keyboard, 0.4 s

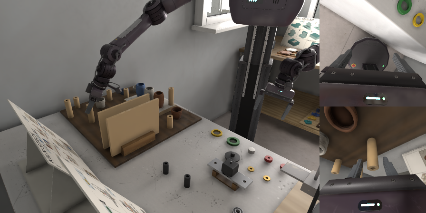R -340 531 945, -49 87 -8, 15 0 -99, 53. L 485 532 892, -26 96 -11, -90 -20 40, 110. Base. Camera 1322, -1 49 87, 100 1 0

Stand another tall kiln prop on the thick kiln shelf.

R> d1 f7 s1
